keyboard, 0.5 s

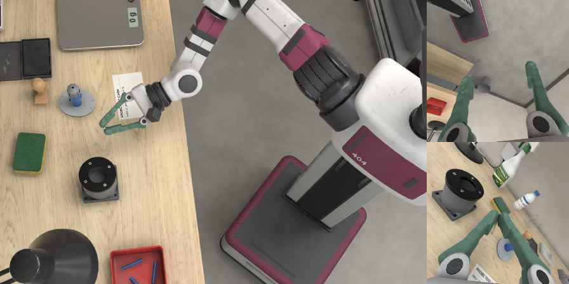R -107 1236 490, -83 32 -45, -55 -45 70, 3. L 598 1092 54, 0 100 0, 80 0 -61, 100. Camera 1354, 10 93 35, 99 -11 0

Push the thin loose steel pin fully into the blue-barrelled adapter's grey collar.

R> a34 r20 w37 k12 e17 x3
